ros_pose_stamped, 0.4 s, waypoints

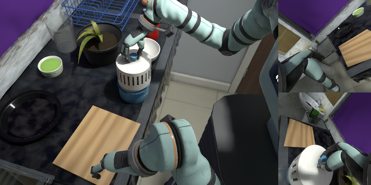R 393 -337 197, -1 2 -100, 93 38 0, 14, tips 13 27 105, 18 53 105, 3 54 105. L 395 88 242, 0 0 -100, -100 0 0, 81, tips 13 10 103, 18 -89 104, 3 -89 105. Base. Camera 341 273 768, 4 -62 -78, -100 -5 0
right_pose: {position: {x: 0.3930, y: -0.3368, z: 0.1967}, orientation: {x: -0.557, y: -0.830, z: -0.005, w: 0.009}}
right_gripper: {position: 0.0141}
right_thumb: {thumb_x: 0.0131, thumb_y: 0.0270, thumb_z: 0.1051}
right_index: {index_x: 0.0183, index_y: 0.0532, index_z: 0.1051}
right_middle: {middle_x: 0.0032, middle_y: 0.0541, middle_z: 0.1054}
left_pose: {position: {x: 0.3949, y: 0.0885, z: 0.2419}, orientation: {x: 0.707, y: -0.707, z: -0.002, w: 0.000}}
left_gripper: {position: 0.0806}
left_thumb: {thumb_x: 0.0128, thumb_y: 0.0103, thumb_z: 0.1033}
left_index: {index_x: 0.0178, index_y: -0.0890, index_z: 0.1043}
left_middle: {middle_x: 0.0034, middle_y: -0.0895, middle_z: 0.1053}
base: {forward: 0.0000, left: 0.0000, turn_left: 0.000}

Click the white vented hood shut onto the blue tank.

right_pose: {position: {x: 0.3956, y: -0.3368, z: 0.1923}, orientation: {x: -0.557, y: -0.830, z: -0.005, w: 0.009}}
right_gripper: {position: 0.0005}
right_thumb: {thumb_x: 0.0150, thumb_y: 0.0453, thumb_z: 0.0990}
right_index: {index_x: 0.0172, index_y: 0.0412, index_z: 0.1011}
right_middle: {middle_x: 0.0038, middle_y: 0.0454, middle_z: 0.1017}
left_pose: {position: {x: 0.3948, y: 0.0884, z: 0.2419}, orientation: {x: 0.707, y: -0.707, z: -0.002, w: 0.001}}
